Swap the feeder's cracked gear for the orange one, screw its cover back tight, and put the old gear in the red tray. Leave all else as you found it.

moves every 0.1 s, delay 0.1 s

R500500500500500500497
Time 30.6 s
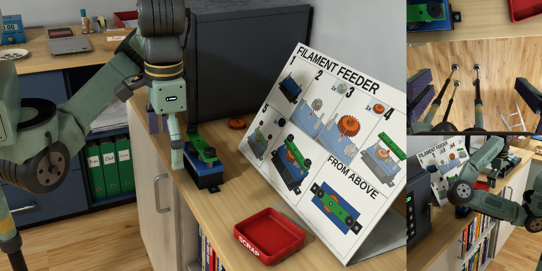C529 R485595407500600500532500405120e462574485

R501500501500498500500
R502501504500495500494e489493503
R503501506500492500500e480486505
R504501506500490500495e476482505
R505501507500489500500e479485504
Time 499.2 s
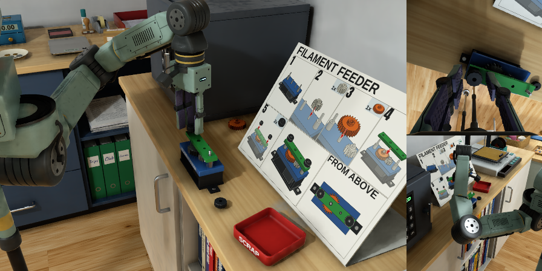C529 R494608457501600498566498425038e427590502

hold
hold
hold
R500500500500500500462
hold
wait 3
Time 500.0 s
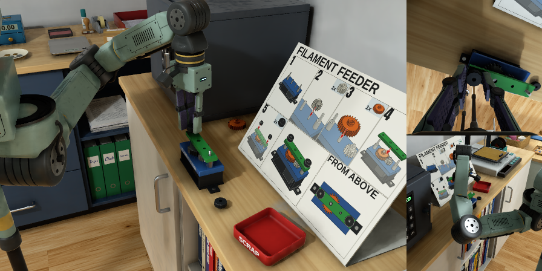C529 R494608457501600498566498425025e427590502

hold
hold
hold
hold
hold
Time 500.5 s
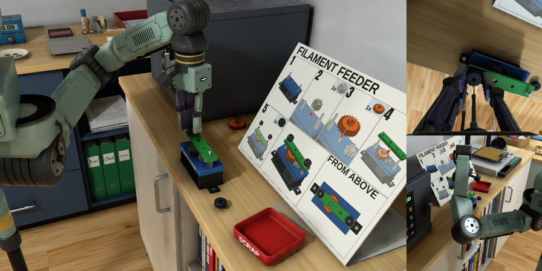C529 R494608457501600498567498425024e427590502

hold
hold
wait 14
R500500500500493500500
R500500500500481500500
R500500500500472501500
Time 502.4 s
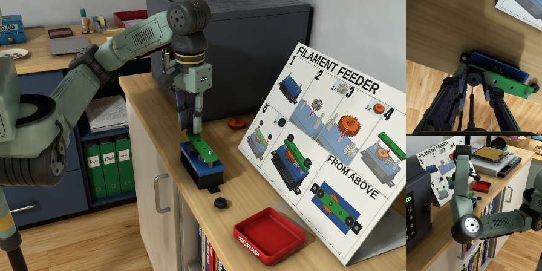C529 R494608457501600498572498431024e427590502

R500500501500469501500
R500500500499469501500
R500500500499469501500
R500500500500469501500
R500500500500470501500
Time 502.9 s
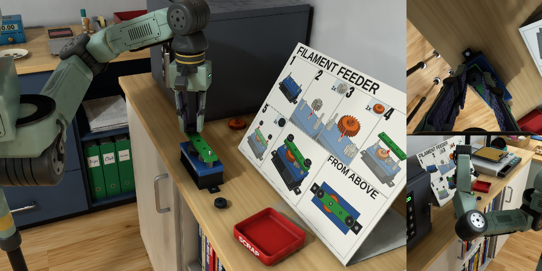C529 R494608457501600498598498481024e422582501

R500500500500469501500
R500500500500476501500
R500500500499488501500
hold
hold
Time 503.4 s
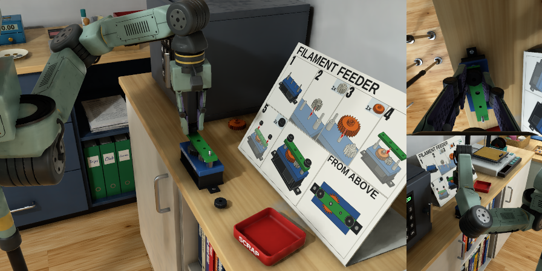C529 R494608457502600498598499521024e418576499

R500500500500500500500
hold
R500499500e497494498
R500498500
R500500500e501502501
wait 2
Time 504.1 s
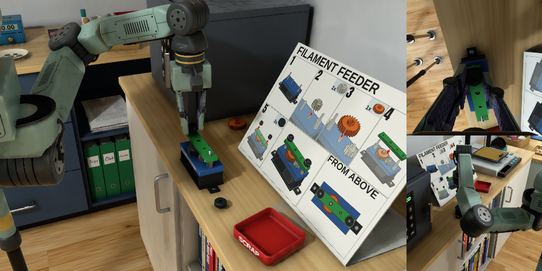C529 R494608457502600498598499521024e418576499

hold
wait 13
R500500500500500500514
hold
hold
hold
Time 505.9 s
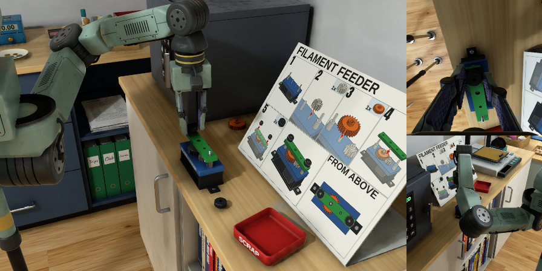C529 R494608457502600498598499520033e418576499

hold
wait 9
R500500500500506500500
R500500500500518500500
R500500500500527499500
R500500500500530499500
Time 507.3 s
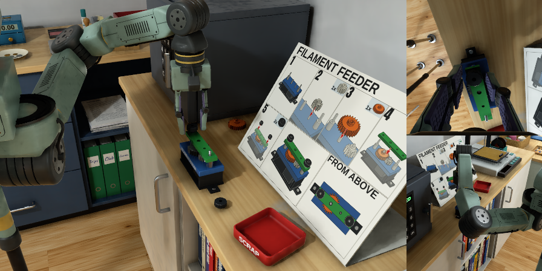C529 R494608457502600498600498508038e419578500

R500500500501532500500
R500500500501531500500
R500501500500531500500
R500500500500530499500
R500500500501531499500
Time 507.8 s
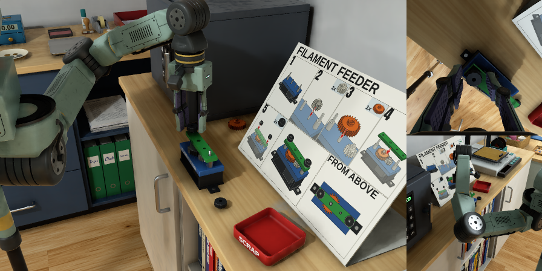C529 R494608457502600497588497452038e424586502

R500500500501525500500
R500500500500513500500
hold
hold
hold
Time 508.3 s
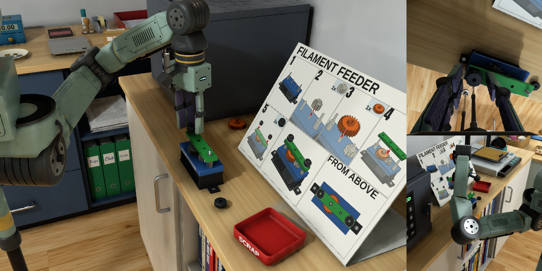C529 R494608457502600497566497425038e427591502

hold
hold
hold
R500500500500500500462
hold
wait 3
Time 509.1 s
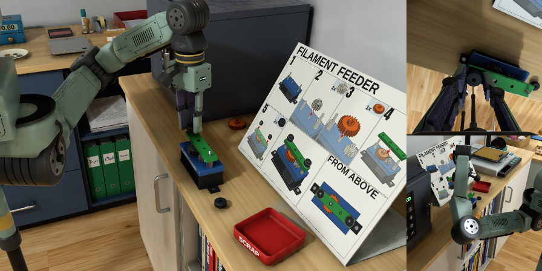C529 R494608457502600497566497425025e427591502

hold
hold
hold
hold
hold
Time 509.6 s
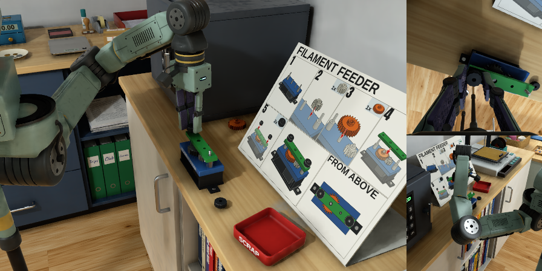C529 R494608457502600497566497425024e427591502

hold
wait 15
R500500500500494500500
R500500500500482501500
R500500500500473501500
R500500500500469501500
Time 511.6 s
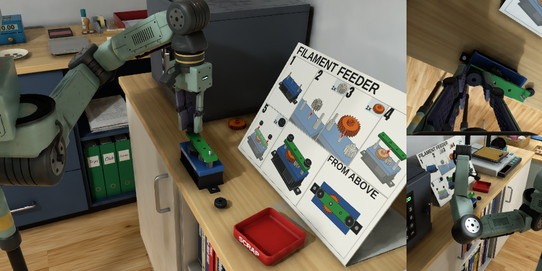C529 R494608457502600498579497438024e426590502

R500500500500469501500
R500500500499470500500
R499500500499469500500
R499500500499469501500
R500500500500469501500
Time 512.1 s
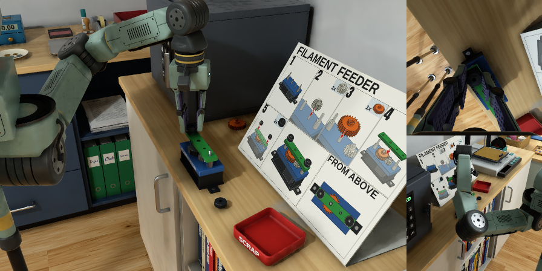C529 R494608457502600498600498492024e421582501

R500500500500475500500
R500500500500487500500
hold
hold
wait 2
R500499500e497494498
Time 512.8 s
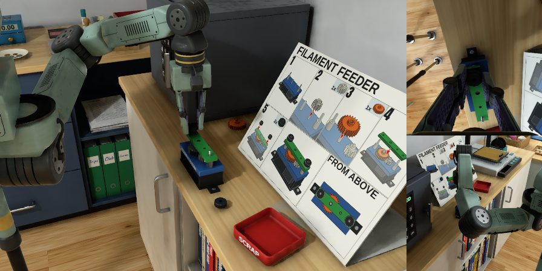C529 R494608457502600498598499521024e419577500

hold
R500499500e495491497
hold
R500499500e496492497
hold
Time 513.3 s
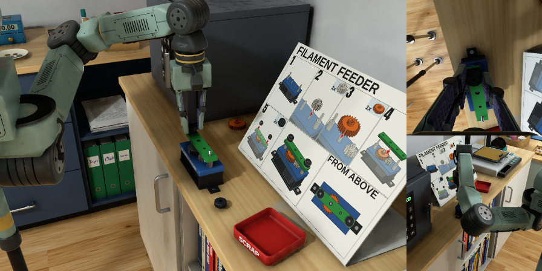C529 R494607457502600499598499521024e417574498

R500499499
R500499499
R500499500
R500498500
hold
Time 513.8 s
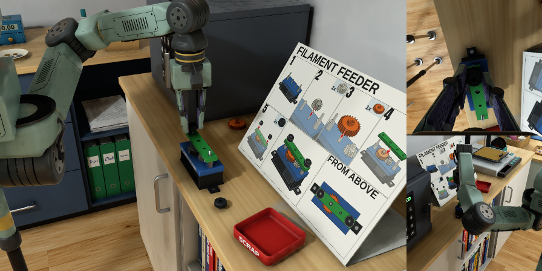C529 R494607457502600499598499521024e416572498

hold
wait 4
R500495500e501502498
R500490501
R498487504500499500500
R496487509500498500500
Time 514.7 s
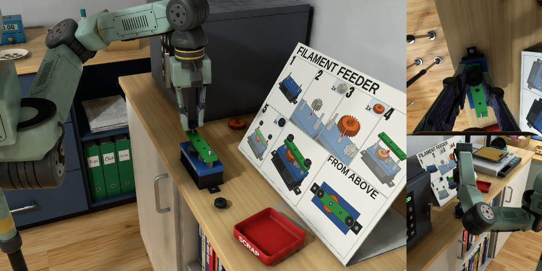C529 R494605457502600498598498521024e417572497

R494492514500497500500
R492497519501496501500
R491501521501495501500
R490503521500495501500
R491507521500495501500e480498497
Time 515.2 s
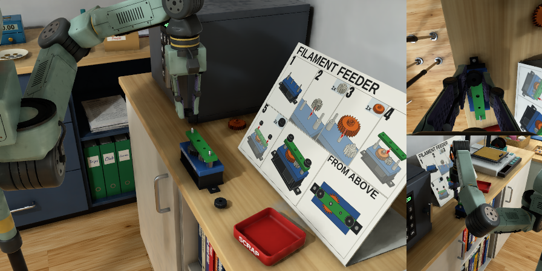C529 R491601465501600499596499527024e411572497

R492511520501495501500e478491494
R496516513501495500500
R499521505501496500500
R500524501501496500500
R500525500500497500500
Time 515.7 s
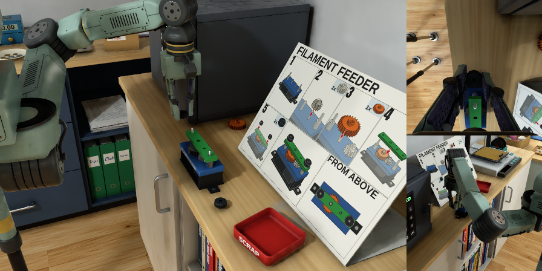C529 R487608473500600500594500535024e404572496

R500523501500498500500
R502522501e498506502
R501519500500500500500
R499517500
R499514501
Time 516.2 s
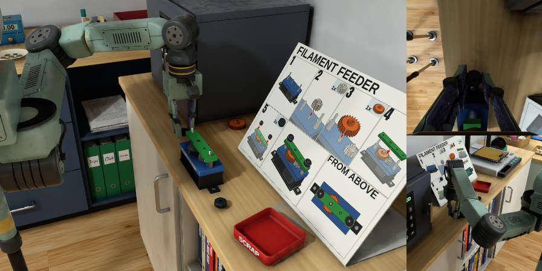C529 R488621473500600500592500538024e403577498

R500512500
R500507500
hold
R500500500
hold
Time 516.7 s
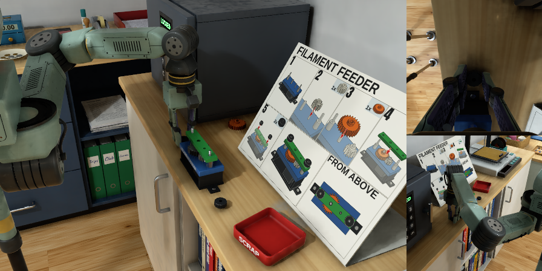C529 R488626474500600500592500538024e402579499

hold
R500501500
R499502500
R499503500
R500503500
R500503500
R499503499
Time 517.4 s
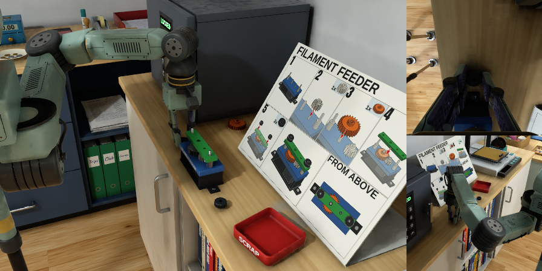C529 R487627474500600500592500538024e402580499

R499504499
R500505499
R500504500
R500500500
hold
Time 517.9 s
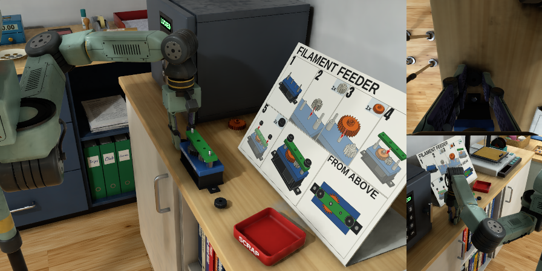C529 R487628473500600500592500538024e401580499

hold
hold
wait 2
R500500500500500500516
hold
hold
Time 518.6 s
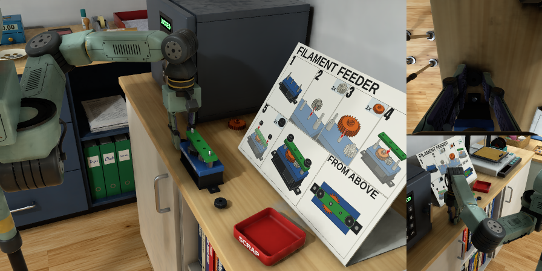C529 R487628473500600500592500538027e401580499

hold
hold
hold
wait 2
R501494500
R501488500
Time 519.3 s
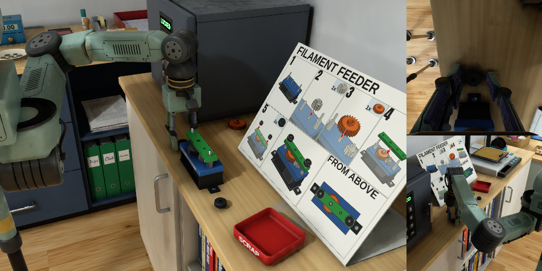C529 R487628473500600500592500538040e401580499

R500485500
R500484500
R501483500
R501481500
R500480500
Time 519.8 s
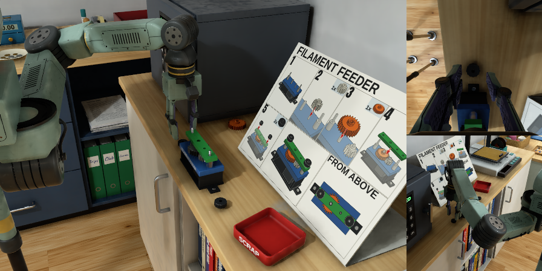C529 R488619473500600500592500538040e402577498

R499478500
R498477500
R499476499
R501476497
R503478494
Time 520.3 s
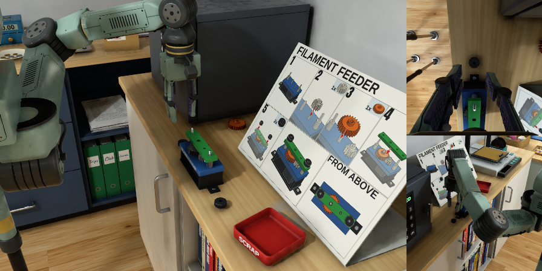C529 R487606473500600500592500538040e403571496

R506484487
R509491480
R510496476e517495500
R509498475
R509500475e521502502
